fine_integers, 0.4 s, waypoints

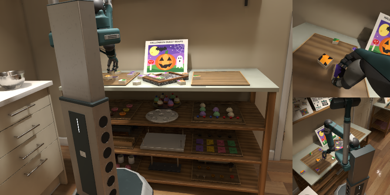R 382 251 85, -12 34 -93, 99 10 -9, 38, tips 15 20 124, 21 73 125, 4 73 125. Base. Camera -831 -954 402, 77 56 -31, 57 -82 -6
38226,25121,8545,-18982,-20693,-2463,3766,1533,2014,12402,2132,7252,12541,427,7308,12538,0,0,0

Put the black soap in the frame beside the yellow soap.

47123,10771,8405,-23059,-16438,-3606,2291,1604,2756,12295,2114,6790,12467,429,7104,12463,3,0,-1
